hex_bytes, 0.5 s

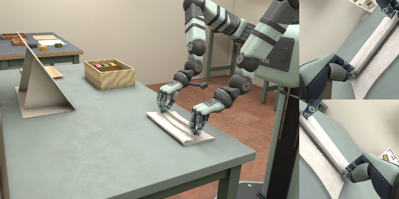R 66 395 989, -21 97 -15, -81 -26 -53, 0, tips 11 30 105, 14 43 106, 4 42 105, -11 38 103. L 155 395 816, -24 97 -9, 90 26 34, 0, tips 12 -30 106, 19 -43 106, 6 -43 106, -9 -36 47. Base. Camera 423, 1 34 94, 100 -2 0

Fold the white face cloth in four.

80B7EB8118267FD7FFFFF7F47E580A7FE80E8067FF81280B80080E80580081A80D7D47FF801FFF7FC8128107FE7F480B8027E980D800800800800800800
